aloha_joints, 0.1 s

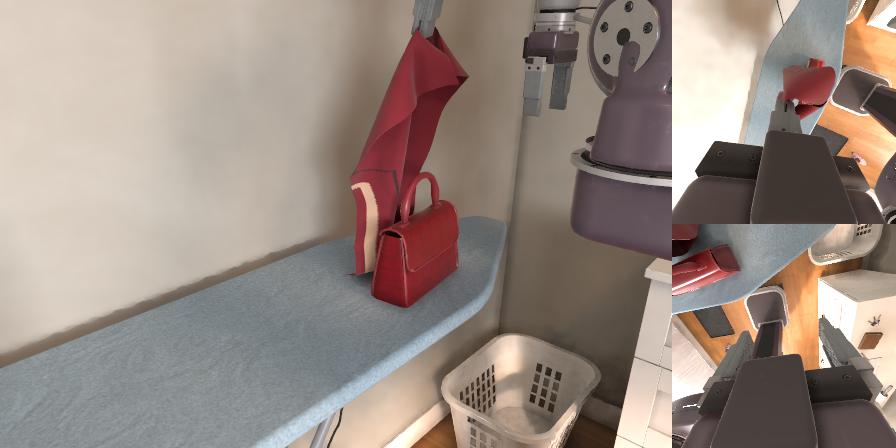R joints 6 -5 29 117 0 39 -6, 338 -220 1179, 0 0 -100, 0 -100 0, 94. L joints -26 3 14 98 -1 44 -56, 446 3 1310, 32 -14 -93, -94 -14 -30, 2. Torso joints 880. Camera -63 704 1311, 66 -66 -35, -71 -71 -1
[-0.454, 0.052, 0.253, 1.705, -0.018, 0.769, -0.985, 0.02, 0.111, -0.083, 0.500, 2.047, -0.001, 0.678, -0.110, 1.00, 0.880]

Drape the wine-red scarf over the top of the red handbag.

[-0.518, -0.019, 0.277, 1.804, -0.010, 0.798, -0.930, 0.01, 0.111, -0.082, 0.500, 2.047, -0.002, 0.678, -0.109, 1.00, 0.880]
